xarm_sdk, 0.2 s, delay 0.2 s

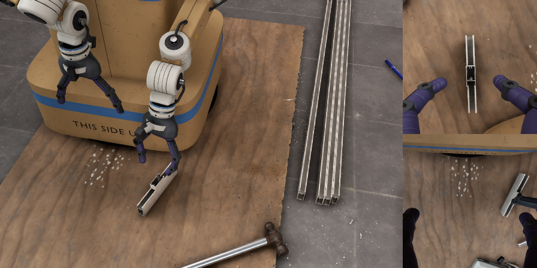R 345 28 270, 0 0 -100, 0 100 0, 126, tips 0 -74 146, 0 74 147. L 381 188 130, 30 -9 -95, -29 -96 -1, 60, tips 0 39 146, 0 -38 147. Camera 999 456 961, -66 -16 -74, -23 97 -1
right.set_servo_cartesian([344.8, 27.5, 269.5, -179.9, -0.1, 180.0])
right.set_gripper_position(850)
right.move_thumb(0.0, -74.4, 146.1)
right.move_index(0.0, 73.6, 146.7)
left.set_servo_cartesian([381.2, 188.1, 129.7, -179.7, -18.4, -16.7])
left.set_gripper_position(403)
left.move_thumb(0.0, 38.6, 146.2)
left.move_index(0.0, -37.8, 146.9)

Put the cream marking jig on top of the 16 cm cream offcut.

right.set_servo_cartesian([344.7, 27.5, 269.4, -180.0, 0.0, 180.0])
left.set_servo_cartesian([383.4, 187.6, 159.3, -179.6, -16.0, -16.7])
left.set_gripper_position(405)
left.move_thumb(0.0, 38.8, 146.2)
left.move_index(0.0, -38.2, 146.9)
